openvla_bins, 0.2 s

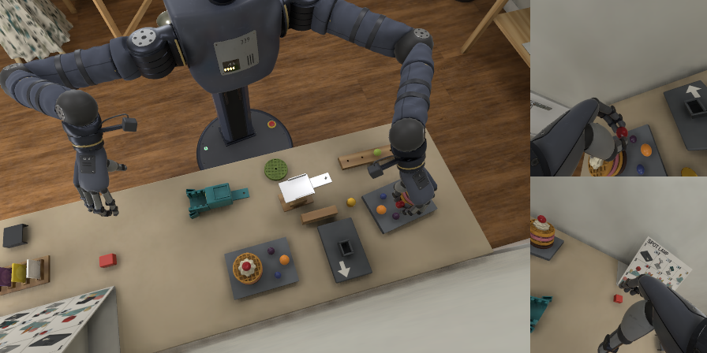R -366 32 759, 2 38 93, -4 93 -38, 96, tips 15 -12 123, 21 106 124, 4 106 125, -13 107 122, -28 104 102. L 360 70 809, 1 38 92, -58 -75 32, 14, tips 15 -33 124, 24 -63 125, 6 -61 125, -10 -42 56, -22 -41 51. Camera 932, -2 -38 -92

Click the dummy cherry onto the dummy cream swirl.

128 128 128 128 128 128 255 128 128 128 128 128 128 128 128 128 128 128 128 128 128 128 158 105 128 128 125 116 0 128 128 128 128 128 128 128 128 128 128 128 128 128 128 128
